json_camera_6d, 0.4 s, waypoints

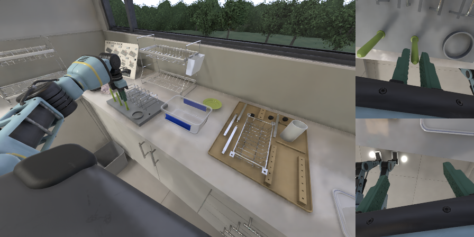R 456 195 151, 0 73 68, 97 18 -18, 90. L -321 -120 704, 0 73 68, 74 46 -49, 18. Base. Head 26 43. Camera 1354, 0 -73 -68
{"right": {"position": [0.456, 0.195, 0.151], "rotation": [0.255, -0.659, 0.707, 0.967, 0.177, -0.184], "gripper": 0.090}, "left": {"position": [-0.321, -0.120, 0.704], "rotation": [0.678, -0.503, 0.536, 0.735, 0.463, -0.494], "gripper": 0.018}, "base": [0.000, 0.000, 0.000], "head": [0.462, 0.752]}

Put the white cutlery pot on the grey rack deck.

{"right": {"position": [0.456, 0.196, 0.151], "rotation": [0.255, -0.659, 0.708, 0.967, 0.177, -0.184], "gripper": 0.090}, "left": {"position": [-0.321, -0.123, 0.701], "rotation": [0.678, -0.501, 0.539, 0.735, 0.462, -0.496], "gripper": 0.030}, "base": [0.000, 0.000, 0.000], "head": [0.463, 0.752]}
